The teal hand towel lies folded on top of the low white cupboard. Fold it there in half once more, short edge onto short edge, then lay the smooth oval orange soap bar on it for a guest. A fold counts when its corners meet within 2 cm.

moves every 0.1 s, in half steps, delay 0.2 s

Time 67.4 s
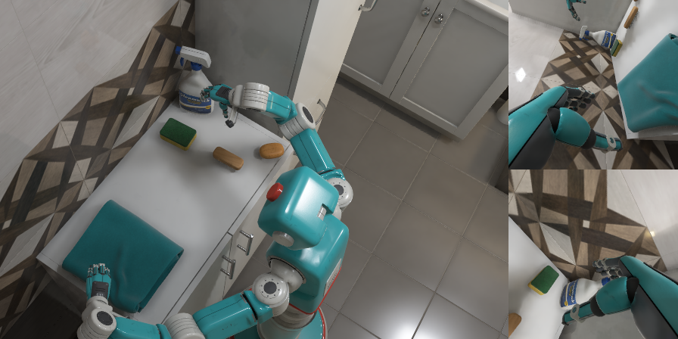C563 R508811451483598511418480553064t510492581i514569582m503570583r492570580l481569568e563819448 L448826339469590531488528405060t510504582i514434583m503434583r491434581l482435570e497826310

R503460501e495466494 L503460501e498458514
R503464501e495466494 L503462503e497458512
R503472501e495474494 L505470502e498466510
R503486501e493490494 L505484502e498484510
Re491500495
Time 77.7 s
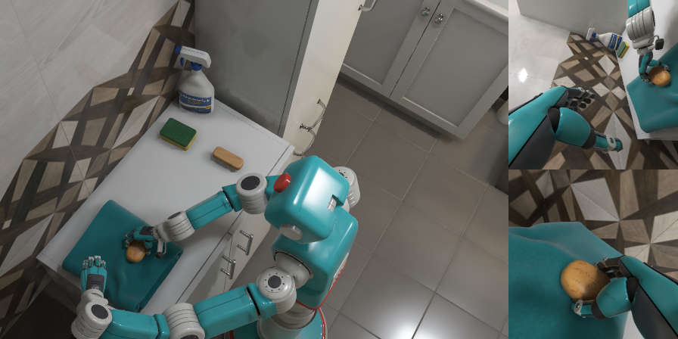C563 R462869374474591466408488538042t510505582i514557583m502557583r492556580l481553572e537832401 L447813339469590531487528405060t510504582i514434583m503434583r491434581l482435570e497814313

hold
R510498502
hold
hold
hold
Rt500511500i500495500r500499500
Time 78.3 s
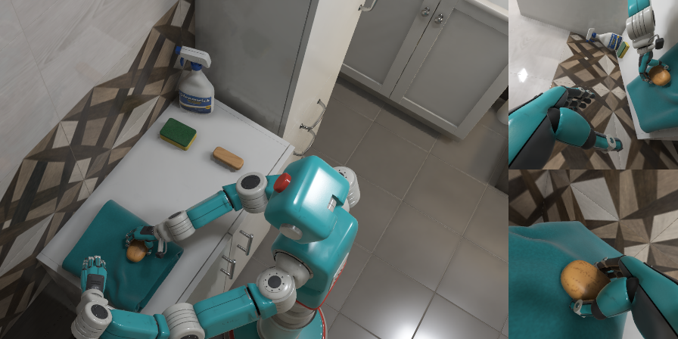C563 R462869374474591466408488538042t510505582i514557583m502557583r492556580l481553572e537832401 L447813339469590531487528405060t510504582i514434583m503434583r491434581l482435570e497814313

R509494500t500505500i500499500m500499500r500502500l500504500
R509480500t500494500i500507500m500507500r500509500l500509498
R510462502t500494500i500506500m500506500r500507500l500510498e492476517
R516444506501502502500t500487499i500511499m500511500r500510500l500511496
R523432512502504504500t500493500i500505500m500506500r500505500l501504499
R541428523503510507500t500494499i500504499m500505499r500505500l500504498e506466561
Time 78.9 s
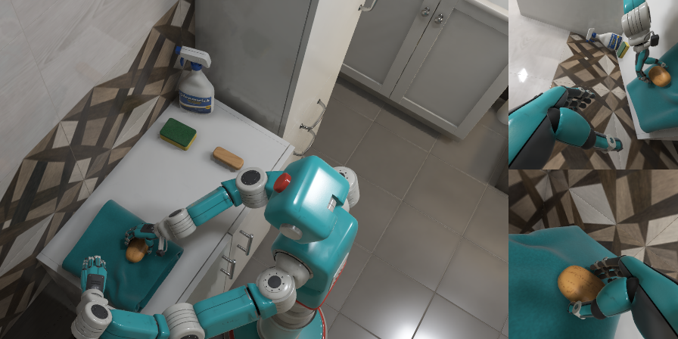C563 R463864374474591467408488538052t510501582i514563583m502563583r492563581l481563571e537830404 L447813339469590531487528405060t510504582i514434583m503434583r491434581l482435570e497814313

R559432537506514513500i500501500m500502500r500503500e514466575
R572440546506518513500e522472573
R577448548504520509500e530486566
R574462546505520506500e529490553
R565474541504518505500i500501500
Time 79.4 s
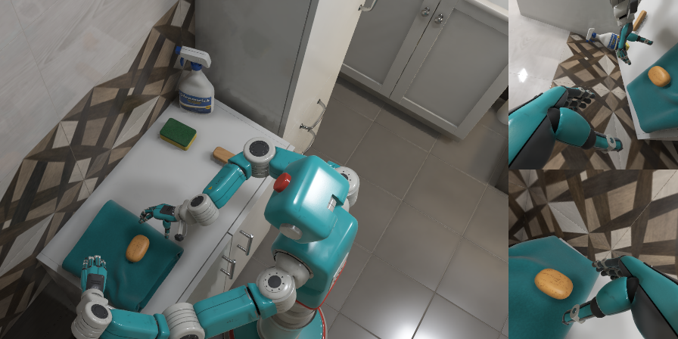C563 R475847383463589474415478548064t510493581i514568582m502570583r492570581l481568568e540822421 L447813339469590531487528405060t510504582i514434583m503434583r491434581l482435570e497814313

R553484533502516504500
R540490526501512502500
R525496515
R511498506500502500500
hold
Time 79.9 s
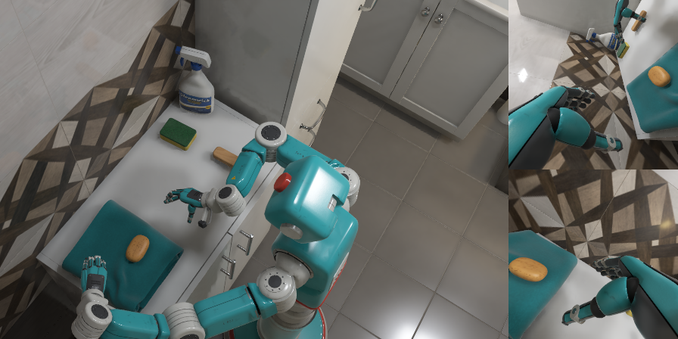C563 R489841392456588482423474558064t510493581i514569582m502570583r492570581l481568568e546821432 L447813339469590531487528405060t510504582i514434583m503434583r491434581l482435570e497814313

hold
hold
hold
R500500500
hold
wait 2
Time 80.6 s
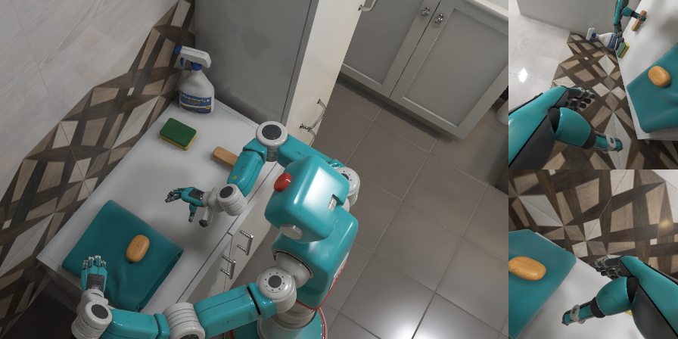C563 R489842392456588482423474559064t510493581i514569582m502570583r492570581l481568568e547821433 L447813339469590531487528405060t510504582i514434583m503434583r491434581l482435570e497814313

hold
hold
hold
hold
hold
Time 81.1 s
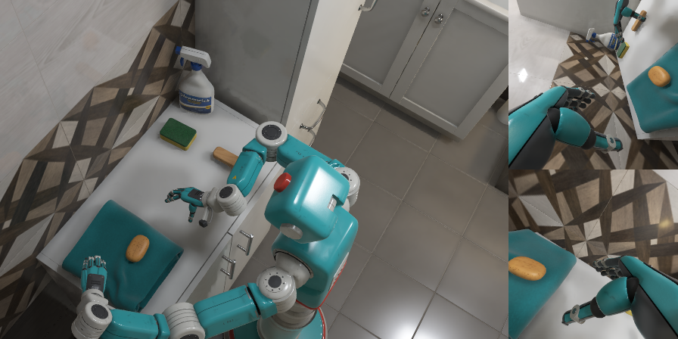C563 R489842392456588482423474559064t510493581i514569582m502570583r492570581l481568568e547821433 L447813339469590531487528405060t510504582i514434583m503434583r491434581l482435570e497814313

hold
hold
hold
hold
hold
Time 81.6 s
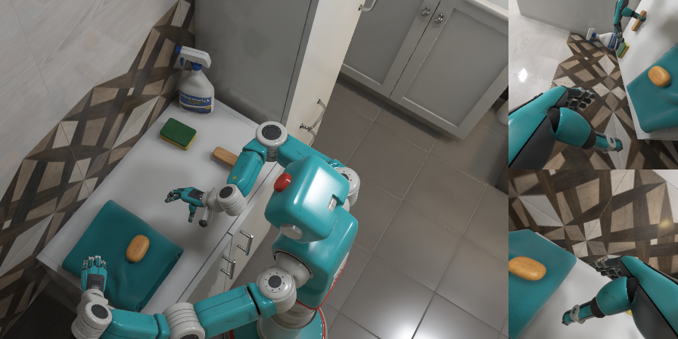C563 R489842392456588482423474559064t510493581i514569582m502570583r492570581l481568568e547821433 L447813339469590531487528405060t510504582i514434583m503434583r491434581l482435570e497814313

done
